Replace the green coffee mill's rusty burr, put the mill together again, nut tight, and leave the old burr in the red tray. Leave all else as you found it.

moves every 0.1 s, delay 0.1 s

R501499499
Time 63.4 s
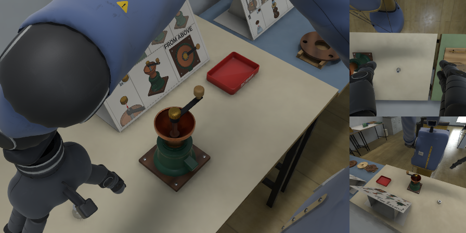C550 R459640315500600500430500429152t500408677i515590678m485590678e525549403

R506500508500502500500e509494508
R513501522500504500500e524484517
R518501531500505500500e534478521
R519501533500506500500e537477521
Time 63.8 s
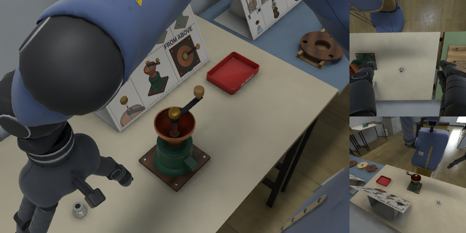C550 R462641321500600500427500432152t500408677i515590678m485590678e530546406

R518501532500506500500e531484523
R516501532500506500500e523495528
R515502532500506500500e518502531
R516503532500507500500e516504531
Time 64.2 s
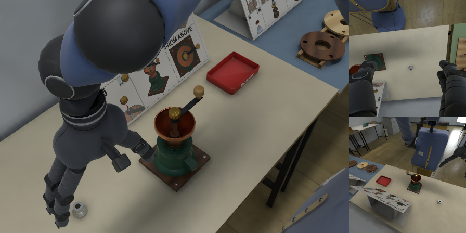C550 R469642334500600500422500438152t500408677i515590678m485590678e543539416

R517503531500507500500e517504529
R517502530500506499500e521500525
R517502530500506499500e529492517
R517503531501506500500e529492517
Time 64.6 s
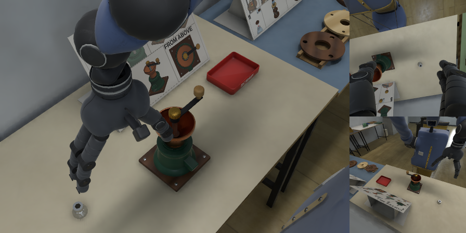C550 R477644350500600499415499447152t500408677i515590678m485590678e552540429

R517502530501506500500e524500522
R516502532500506499500e522504525
R516502532500506499500e523505524
R516501532501506500500
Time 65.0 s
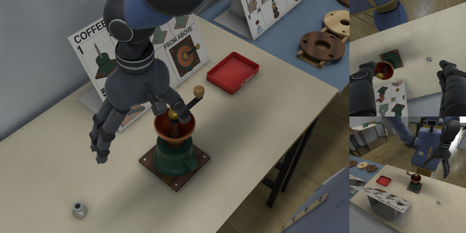C550 R485645365500600499411500455152t500408677i515590678m485590678e564539439

R516502531501506500500
R516503530501506499500
R516503529500506499500e523506520
R516502530500506500500e526505519
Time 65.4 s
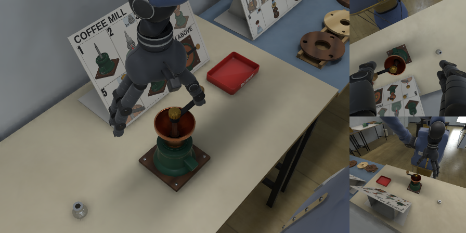C550 R492647379500600500407500464152t500408677i515590678m485590678e574542449

R516501531501506500500
R515501531501506500500e527503514
R511501523501505500500e523498507
R505500508e511497501
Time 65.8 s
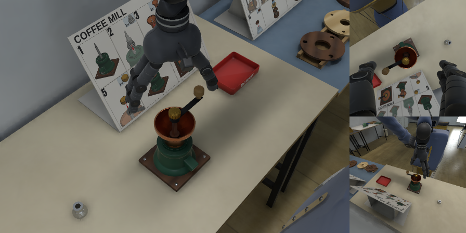C550 R499648393499600500404499472152t500408677i515590678m485590678e587543457

hold
R499499498
Rt500501500i500499500m500499500
R501500499500502500500t500509500i500491500m500491500
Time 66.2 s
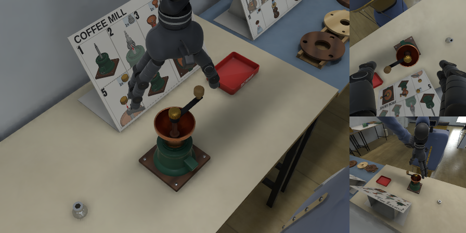C550 R499648394500600500404500473152t500408677i515590678m485590678e589542457

R501503498500506500500t500512500i500488500m500488500
R500504498500508500500t500511499i500489499m500489499
R499504497500509500500t500508499i500490499m500490499
R500504497500509500500t500506500i500489500m500489500
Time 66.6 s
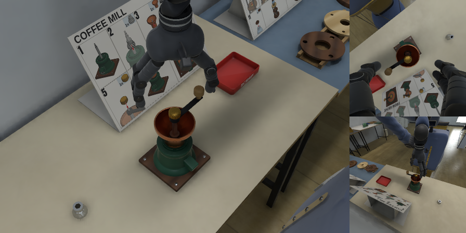C550 R499649394499600500402499482133t500421677i515577678m485577678e589543458

R502504498500508500500t500506500i500488500m500488500
R502504498500508500500t500506500i500488500m500488500
R501504498500508500500t500507500i500488500m500488500
R499505498500508500500t500508500i500488500m500488500e497502501
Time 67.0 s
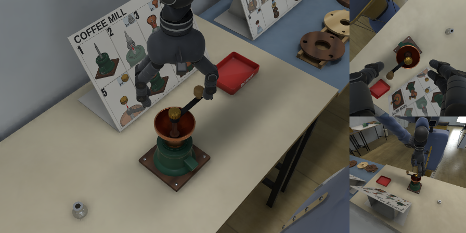C550 R500652394500600500400499495110t500429677i515562678m485562678e588545459

R499505498500509500500t500509500i500488500m500488500e498502501
R500504498500509500500t500509500i500488500m500488500e497505503
R501504498500508500500t500509500i500488500m500488500
R500504499500508500500t500510500i500489500m500489500
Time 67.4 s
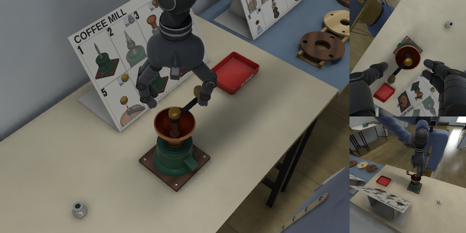C550 R499654394500600500400500508086t500440677i515548678m485548678e586546460

R500504499500508500500t500510500i500495500m500495500
R500504498500508500500t500510500i500496500m500496500
R500504498500509500500t500512500
R499503498501506500500t500502500i500497500m500497500
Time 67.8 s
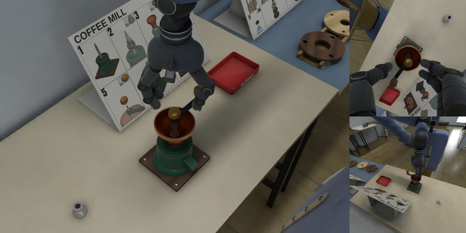C550 R499656394500600500402500521065t500452677i515540678m485540678e585548461

Rt500509498i500490498m500490498
R500500498500501500500t500502500i500499500m500499500
Rt500512498i500494499m500494499
Rt500500501i500501501m500501501
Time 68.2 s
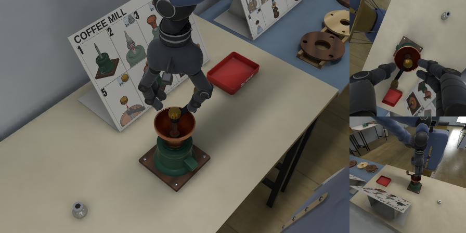C550 R499657394500600500403500525052t500459676i515534677m485534677e584549461

R500502498t500504501i500497501m500497501
R500508498t500503501
R500512499i500498500m500498500
R500512499t500503499i500497499m500497499e497505503
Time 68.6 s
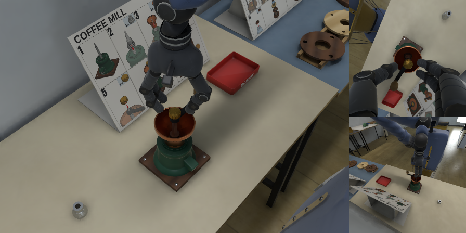C550 R499660394500600500403500525045t500465677i515532678m485532678e583550462

R500511499t500501500i500499500m500499500
R500511498t500501500
R499508499i500501500m500501500
R499503499
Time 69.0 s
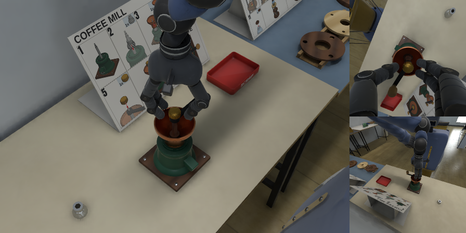C550 R499665394500600500403500525042t500467676i515531678m485531678e581552463

hold
hold
hold
hold
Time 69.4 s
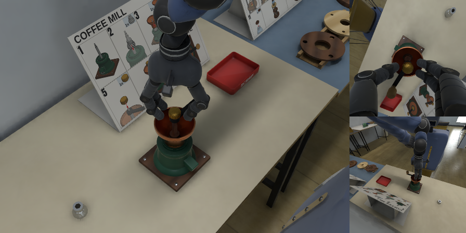C550 R499666394500600500403500525042t500467676i515532678m485532678e580553464

hold
R500499498
hold
hold
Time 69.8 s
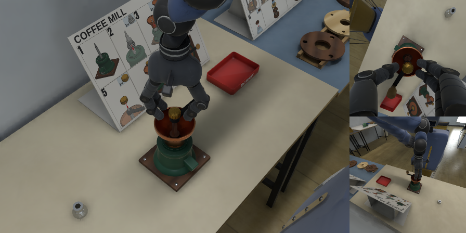C550 R499666394500600500403500525042t500467676i515532678m485532678e580553464

hold
R500499498t500505500i500496500m500496500
hold
Rt500505500i500496500m500496500
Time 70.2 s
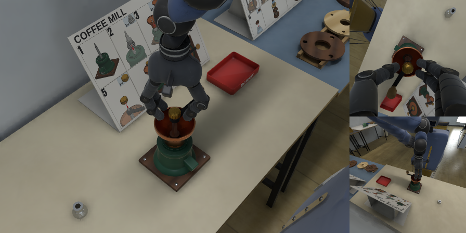C550 R499666394500600500403500525038t500470676i515530678m485530678e580553464

Rt500505500i500496500m500496500
Rt500504500i500496500m500496500
Rt500504500i500496500m500496500
Rt500504500i500496500m500496500
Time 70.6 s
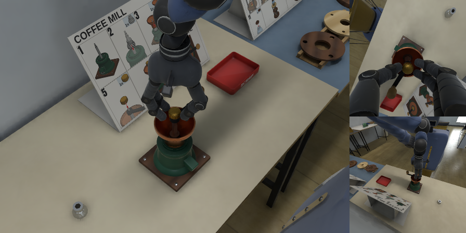C550 R499666394500600500403500525028t500475676i515525678m485525678e580553464

Rt500499500i500496500m500496500
Rt500499500i500496500m500496500
Ri500496500m500496500
Ri500496500m500496500
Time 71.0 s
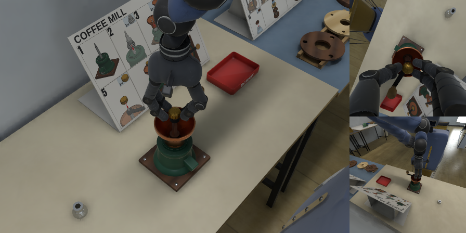C550 R499666394500600500403500525023t500475677i515521678m485521678e580553464

Ri500496500m500496500
Ri500496500m500501500
Ri500496500m500501500
Ri500495500
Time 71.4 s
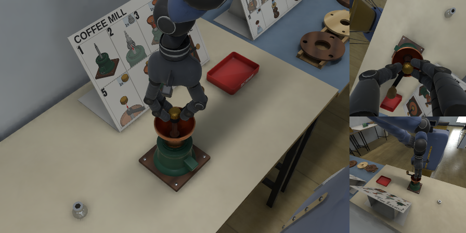C550 R499666394500600500403500525021t500475677i515516678m485519678e580553464

Rt500505499i500497499m500496499
Rt500512496i500492497m500490497
Ri500493497m500491497
Rt500513495i500491496m500491497
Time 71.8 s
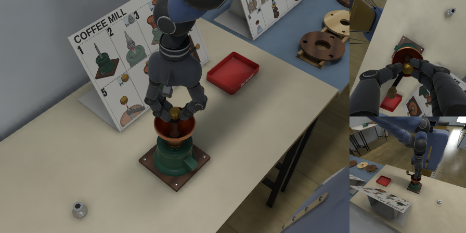C550 R499666394500600500403500525017t500477676i515515678m485518678e580553464

Rt500514494i500490495m500489496
Rt500515494i500489495m500488495
Rt500516494i500488495m500487495
Ri500489496
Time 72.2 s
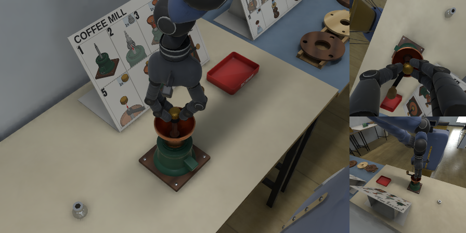C550 R499666394500600500403500526015t500478676i515514677m485517677e580553464

R500498499500496500500m500488496
R500498498500490500500
R500498498500487500500
R500498499500486500500
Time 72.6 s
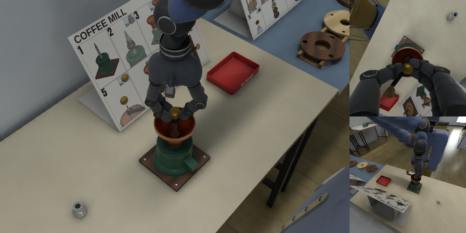C550 R499666393500600500402500519015t500478676i515514677m485517678e580553464

R500498499500486500500e502498499
R500498498501486500500
R500499498501486500500t500518493i500487495m500486495
R500499499500486500500t500516494i500489495m500488495
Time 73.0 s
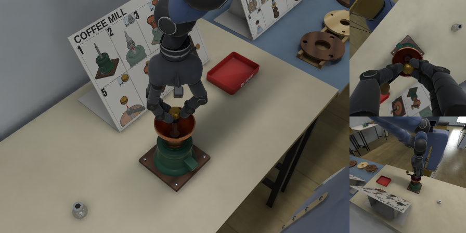C550 R499666393500600500400500495015t500478676i515514677m485517678e580551463

R500499499500487500500t500518493i500487495m500486495
R500499498500487500500t500520492i500486494m500484494e502498499
R500498498500481499500t500523490i500484493m500483493
R500498498500472500500t500517493i500488495m500487495
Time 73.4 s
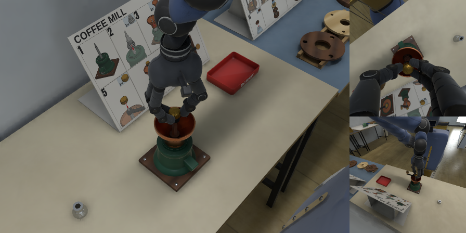C550 R499666393499600500403500477015t500478676i515513677m485517678e581551462

R500498498500467500500t500517494i500489495e504497498
R500498498500466500500t500519492i500487494m500485494
R499498498500466500500t500521491i500485493m500483493
R499499498500466500500t500523490e503495497
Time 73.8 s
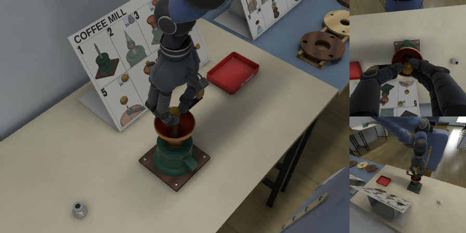C550 R499666394500600500428500431015t500477676i515513677m485517677e582549461

R499499498501466500500
R499498498501466500500
R499498498500465500500
R499498498500466500500e504496498
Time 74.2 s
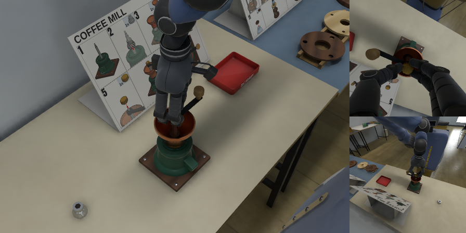C550 R500666394500600500472500404015t500477676i515513677m485516677e582547459

R499498498500466500500
R499498497500466500500e503496497
R499498497500475500500
R499498497
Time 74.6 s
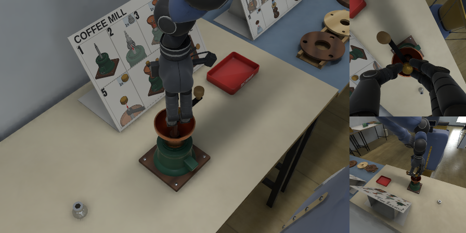C550 R500666394500600500522500402015t500477676i515513677m485516677e584545457

hold
R499498497500500500500
hold
hold
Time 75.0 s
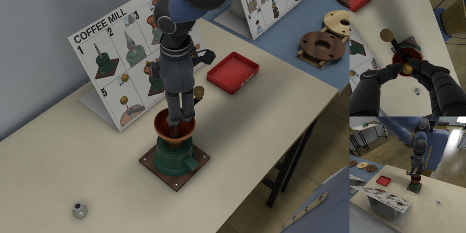C550 R500666394500600500527500404015t500477676i515513677m485516677e584545457

R499498497500491501500
R500498498500477500500e504497499
R500498499500469500500
R500498498500466500500
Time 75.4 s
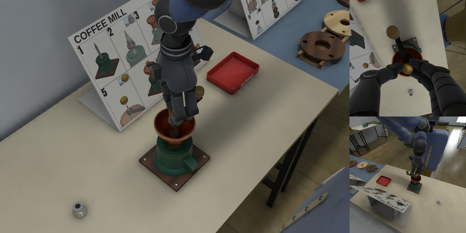C550 R500666394500600500548500412014t500478676i515513677m485516677e584544457

R500498498500465500500e504496497
R500498498500466500500
R500498497500466500500
R500498497500466500500e503495496
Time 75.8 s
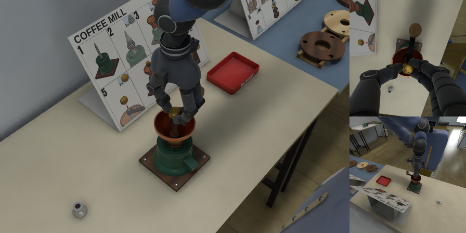C550 R500666394500600500582500442015t500478676i515513677m485516677e585542455

R500498497500466500500
R500498497501466500500
R500498497500466500500e503495496
R500498497500465500500
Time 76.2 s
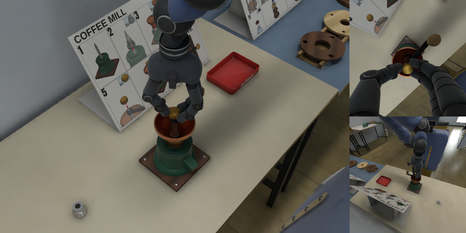C550 R499666394500600500600500498014t500478676i515513677m485516677e586540453

R501498497500466501500
R500498497500466500500e504496498
R500498497500466500500
R501498497500466500500
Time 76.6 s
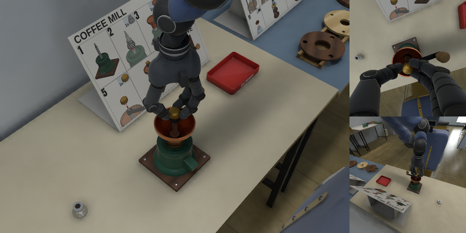C550 R499666394500600500591500542015t500478676i515513677m485516677e587538450

R501497497500466500500e504495496
R501497497500466500500
R501497497500466500500
R501497498500466500500e503496495
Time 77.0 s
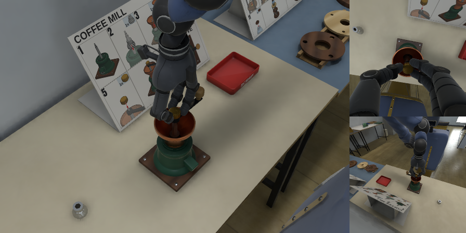C550 R499666394500600500552500586015t500478676i515513677m485517677e587535448

R501498498500466500500
R501498497500466500500
R501498498500466500500e503495495
R501498498500466500500
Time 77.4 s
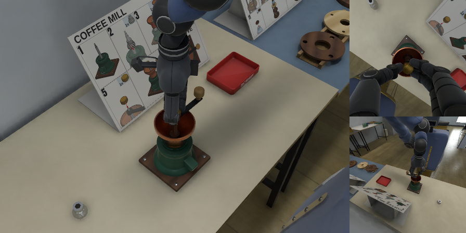C550 R499666394500600500509500600014t500478676i515513677m485517678e588534446

R501497498500466500500
R501497498500466500500e503496495
R501497498500466500500
R501497498500466500500
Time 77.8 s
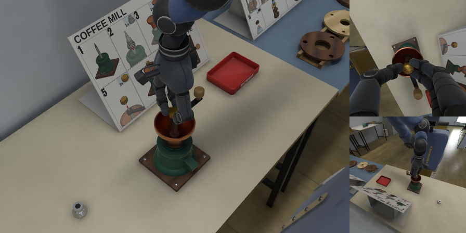C550 R499665394500600500452500588014t500478676i515513677m485517678e589531442

R501497498500475500500e503496496
R500497498500490500500
hold
Rm500481493
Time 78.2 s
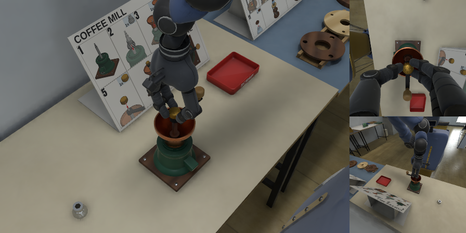C550 R499665393500600500429500570014t500478676i515513677m485517678e589529440

hold
hold
R501496499
R501495499
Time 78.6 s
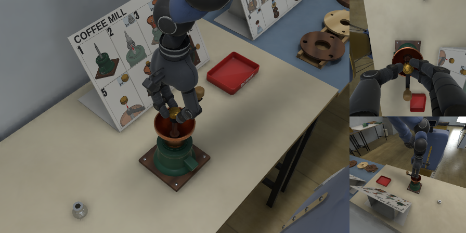C550 R499665394500600500429500570014t500478676i515513677m485517678e589529440

R500494499
hold
hold
Rt500521491i500485494m500482492
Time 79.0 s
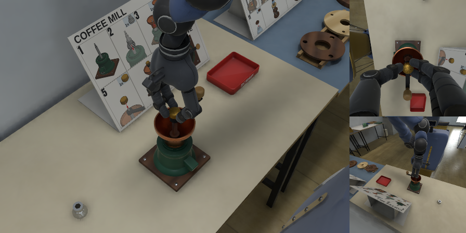C550 R499665394500600500429500570015t500478676i515513677m485517678e590529440

R501496499t500510496i500493497m500491496
R501498499t500499500i500501500m500500501
Rt500498500i500502500m500501500
Rt500497500i500502500m500502500
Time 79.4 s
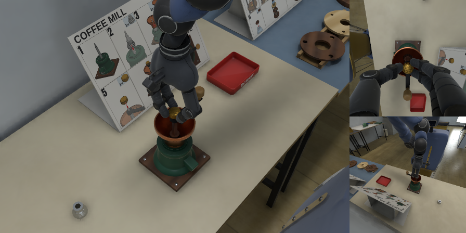C550 R499665394500600500429500570018t500477676i515515678m485519679e590529441

R501499499t500497499i500503499m500503499
Rt500492500i500512500m500511499
Ri500516500m500511500
Rt500496501i500514500m500508500
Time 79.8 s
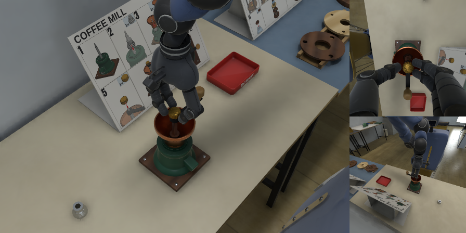C550 R499665394500600500429500570031t500471676i515523678m485525678e590529441

Ri500505500
hold
R500499499500503500500
R500499499500520500500
